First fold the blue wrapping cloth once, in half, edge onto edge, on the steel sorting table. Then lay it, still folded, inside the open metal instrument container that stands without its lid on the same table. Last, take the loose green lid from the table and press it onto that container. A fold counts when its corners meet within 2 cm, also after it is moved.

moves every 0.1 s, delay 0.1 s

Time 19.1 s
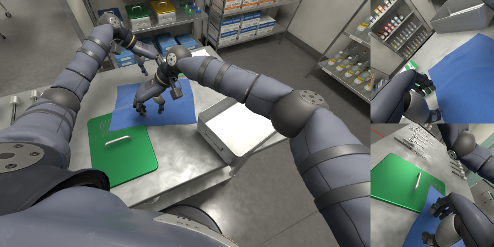C556 R472617343499600500401498487040t515519624i521574625m504574625r488575622l472577609e557563299 L467617397502600500401502488040t515481624i521426625m504426625r488425622l472423609e416585326

R501525499 L502524500
R500519499 L501519500
R500515500 L500514500
R501513500500501500500 L500512499
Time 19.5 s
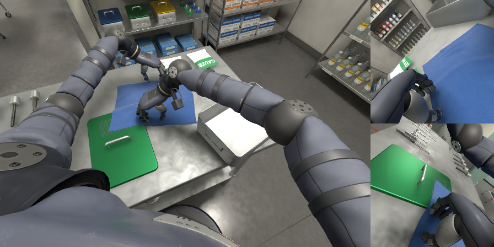C556 R472627343499600500401498487040t515519624i521574625m504574625r488575622l472577609e555568298 L468627397502600501401502488040t515481624i521426625m504426625r488425622l472423609e417589324

R501507500 L500507500
hold
hold
L500500499
hold
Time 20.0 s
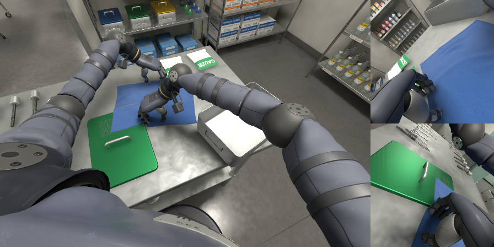C556 R473630343498600500401498488040t515519624i521574625m504574625r488575622l472577609e555570297 L468630397502600501401502488040t515481624i521426625m504426625r488425622l472423609e417590324

L500500500
R500502500 L500502500
R500505500 L501505500
R500507499 L500507500
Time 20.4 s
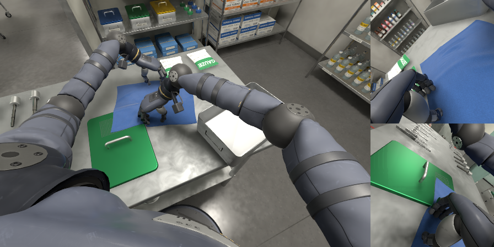C556 R472630343498600500401498488040t515519624i521574625m504574625r488575622l472577609e555570298 L468630397502600501401502488040t515481624i521426625m504426625r488425622l472423609e417590324

Rm500501500 L500507500
hold
Rt501500501 L500508501
Lt501499500
Rm500502501
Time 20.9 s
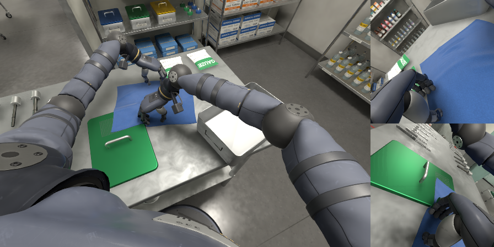C556 R472630343499600500401499488040t514519624i521574625m504573625r488575622l472577609e555570298 L468630398501600502401501488041t515481624i521426625m504426625r488425622l472423609e417590324

Rt502500501
hold
R500507501
Rt502506500i500495500m500495500r500495500l500495500 Lt501495500i500505500m500505500r500505500l500505500
R500507501t501506500 Lt500495500
Ri500495500m500494500r500495500l500495500 Lm500505500r500505500l500505500
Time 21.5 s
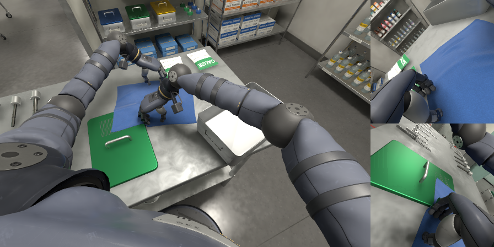C556 R472630343499600500401499488036t514520625i521571625m504571626r488572622l472574609e554570298 L468630398501600502401501488038t515481624i521428625m504428625r488428622l472426609e417590325

R500506501t501506500i500495500m500494500r500495500l500495500 Li500504500m500505500r500505500l501505500
Rt501506500i500495500m500494500r500495500l500495500 Lt500495500i500504500r500505500l501505500
Rt501507500i500495500m500494500r500495500l500495500 Li500504500m500505500r500505500l500505500
R500507502t501507500i500495500m500494500r500495500l500495500 Lt500499500i500504500m500505500r500505500l500505500
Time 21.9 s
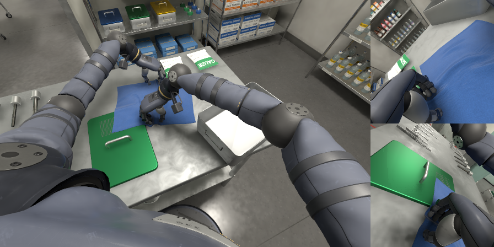C556 R472630343499600500401499488025t514524625i521565625m504564626r488566622l472568609e554570298 L468630398501600502401501488032t515480624i521433625m504434625r488434622l473432609e417590325

Rt501507500i500495500m500494500r500495500l500495500 Li500504500m500505500r500505500l500505500
R500507501t501507499i500495500m500494499r500494500l500495500 L500507501i500504500m500505500r500505500l500505500
Rt501507499i500495500m500494499r500494500l500495500 Li500504500m500505500r500505500l500505500
Rt501506500i500495500m500494500r500494500l501495500 L500508500i500504500m500505500r500505500l500505500
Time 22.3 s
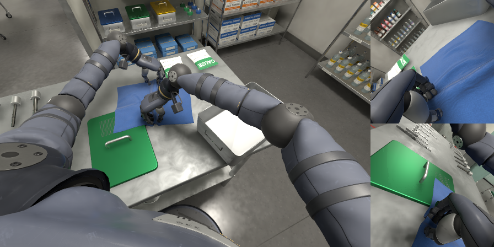C556 R472630343499600500401499488011t514531624i521559625m504556625r488559622l472561609e554570298 L468630398501600501401501488027t515481624i521438625m504440625r488441622l472438609e417590325

R500506501i500495500m500495500r500494500l501495500 L500508500i500504500m500505500r500506500l500505500
Rt500504500i500495500m500495500r500494500l500495500 Li500504500m500505500r500506500l500505500
Rt500505500i500494500m500495500r500494500l500495500 Lt501499500i500504500m500505500r500506500l500505500
R500507502t500506500i500494499r500495499l500495500 Li500504500m500505500r500506500l500505500
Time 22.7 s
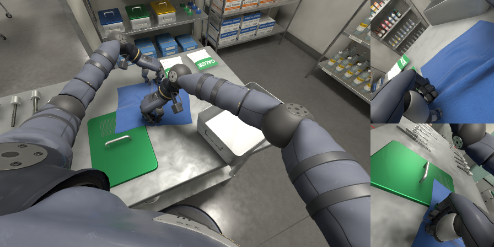C556 R472630343499600500401499488001t515536625i521553626m504550626r487551622l472555609e554570298 L468630398501600502401501488021t514481624i521444625m504447625r488448622l472445609e417590324

R500508502t501503499i500496499m500499499l500495500 Li500504500m500505500l500505500
Rt501509497i500494498m501496498 Li500504500m500505500
R501508501t501515495i499492497m501494498r500499500 Li500504500m500503500
R501507501t501517495i499491497m501494498 L499509501i500504500
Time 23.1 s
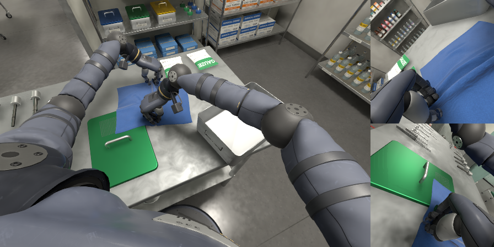C556 R472630343499600500401499488000t515537625i522551626m504549626r487548621l472549609e554570298 L468630398501600502401501488015t514481624i521450625m504453625r487453622l472450609e417590325

Lt501492500i501500500
Lt501487499i500501499m500501500
L500508500t501482498i500503499m500502499
Lt502480496i499504498m500503498
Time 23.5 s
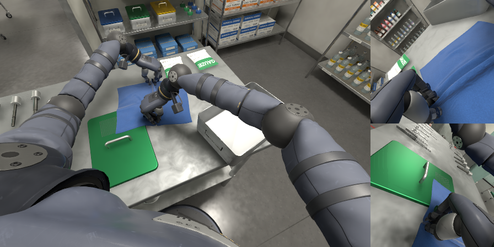C556 R472630343498600500401499488000t515537625i522550626m504549626r487547622l472549609e555570298 L468630398501600502401501488006t515476624i521456624m504455625r488453622l472451609e417590325

L501508501t502484497m500502499
Li500504498
hold
Lt501489497
hold
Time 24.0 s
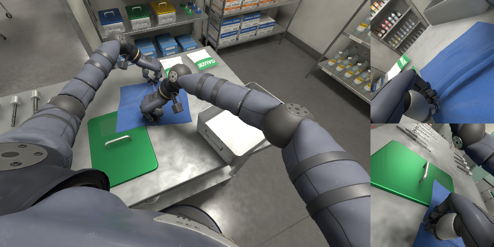C556 R472630343498600500401498488000t515537625i522550626m504549626r487547622l472549609e555570298 L468630398501600502401501488000t515468624i522454624m504456624r488453622l472451609e417590324

R501505502 L501505501
R503499503 L501499500
R504492504 L502491500499500499500
R505484504 L502483501499500499500
R504480503 L502478500
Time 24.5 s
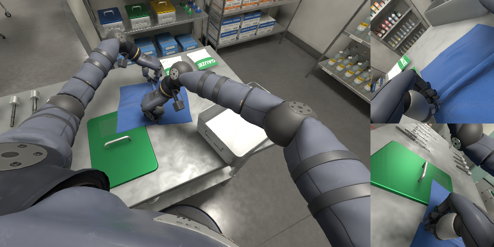C556 R473627343499600499401499488000t515537625i522550626m504549626r487547621l472549609e556569297 L468628397502600500401502488000t515467624i522454624m504456624r488453622l472451609e417590323

R504481502 L501480498499500500500
R503486502 L500485499
R502493502 L500493500
R501498501
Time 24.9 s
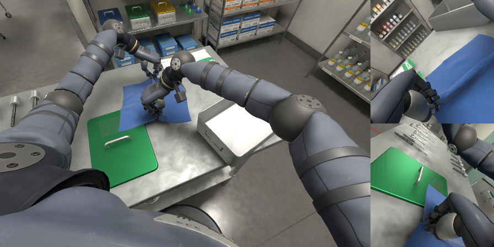C556 R475620345499600500401498488000t515537625i522550626m504549626r487547621l472549609e557565299 L468620397502600499401502488000t515467624i522454624m504456624r488453622l472451609e417587325

hold
hold
R507492501501496501500 L502492500500497500500
R515483502502493502500 L504483500500493500500
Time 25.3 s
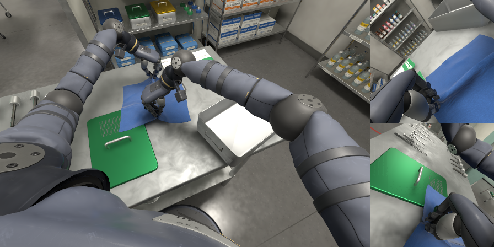C556 R475620345498600500401498487000t515537625i522550626m504549626r487547621l472549609e557565299 L469620397502600499401502487000t515467624i522454624m504456624r488453622l472451609e417587325

R521476503503491502500 L506474500501490500500
R524472503504489502500 L508470499501489500500
R526472504504488503500 L509468499500489500500
R528474505504488503500e516485501 L509469499500488500500
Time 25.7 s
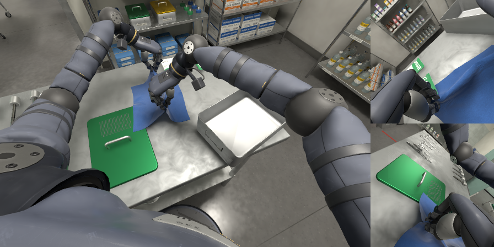C556 R484609346495600504404496473000t515538625i522550626m504549626r487547621l472549609e563561299 L471609397502600500404502473000t515467624i522454624m504456624r488453622l472451609e415585325

R528477506503488502500e513484500 L508476500500488500500
R528480507504488502500e511486500 L507482500500488500500
R528483507504488502500 L507486499500488500500
R529484507503488502500e508489499 L507487499500487500500
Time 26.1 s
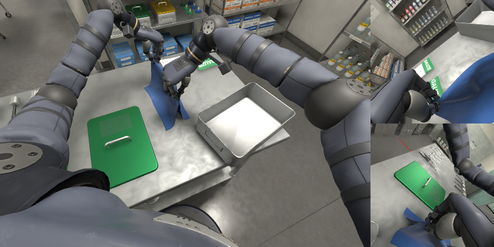C556 R496600349490599509410495456000t515538625i522550626m504549626r487547621l472549609e570556299 L475599397502600501410502456000t515467624i522454624m504456624r488453622l472451609e415583326

R530485507503488502500e508485499 L508487500500487500500
R530486508504488502500 L508486500500488500500
R527488507503489502500 L508487499500490500500
R522490506503492502500 L506489500501492499500
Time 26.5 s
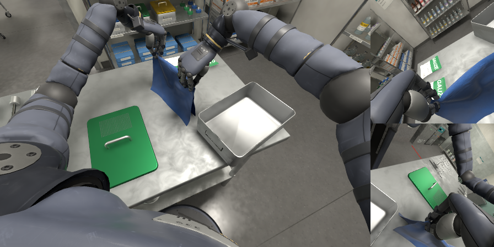C556 R508593352485598512420495440000t515538625i522550626m504549627r487547621l472549609e574550298 L478593397502600501420502441000t515467624i522454624m504455624r488453622l472451609e415582327

R512494503502495501500 L503494500500495500500
R504498501 L501498500500498500500
hold
hold
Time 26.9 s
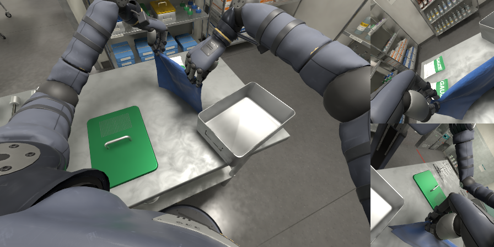C556 R513591354482598513424495435000t515538625i522550626m504549627r487547621l472549609e574549298 L479591397502600501423502436000t515467624i522454624m504455624r488453622l472451609e416581328

hold
L500500499
hold
hold
